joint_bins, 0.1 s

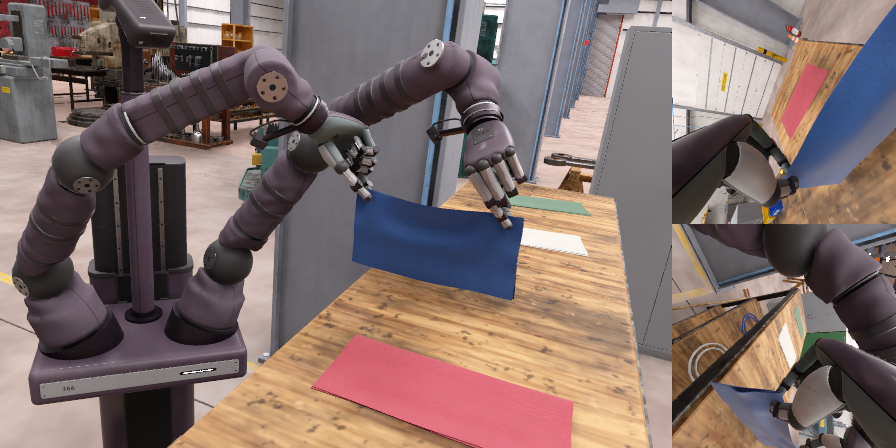R joints -40 48 54 49 -26 66 -72, 425 376 1345, 46 47 -76, -71 70 0, 0, tips 14 31 141, 15 46 142, 7 38 65, -9 37 57, -23 35 51. L joints 21 16 12 40 -2 76 -76, 597 535 1347, 38 37 -85, -71 71 -1, 0, tips 15 -31 141, 15 -46 142, 7 -38 66, -9 -37 58, -23 -35 52. Torso joints 505. Camera 1225 18 1575, -89 34 -32, 33 94 7

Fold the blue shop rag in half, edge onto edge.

128 128 128 128 128 128 128 0 128 128 128 128 128 128 128 128 128 128 128 128 128 128 128 128 128 128 128 128 128 128 1 128 128 128 128 128 128 128 128 128 128 128 128 128 128 128 128
